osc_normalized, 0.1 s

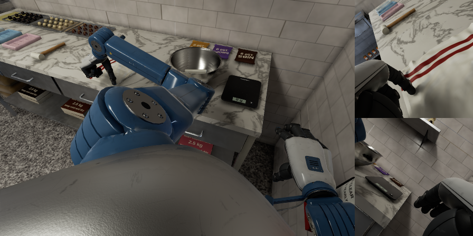R 525 244 59, 33 46 -82, 47 67 57, 136, tips 21 -15 175, 30 149 177, 6 149 178, -18 150 173, -40 147 146. L 37 971 21, 7 3 -100, 64 -77 2, 70, tips 19 -7 177, 30 -134 178, 9 -62 99, -14 -58 88, -31 -57 79. Camera 85 76 592, 26 62 -74, 92 -38 0

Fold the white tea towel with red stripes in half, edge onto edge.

[0.000, 0.005, -0.001, 0.000, 0.000, 0.000, -1.00, 0.000, 0.000, 0.000, 0.000, 0.000, 0.000, 0.000, 0.000, 0.000, 0.000, 0.000, 0.000, 0.000, 0.000, 0.000, 0.018, 0.016, 0.078, 0.000, 0.000, 0.000, -0.04, 0.000, 0.000, 0.000, 0.000, 0.000, 0.000, 0.000, 0.000, 0.000, 0.000, 0.000, 0.000, 0.000, 0.000, 0.000]
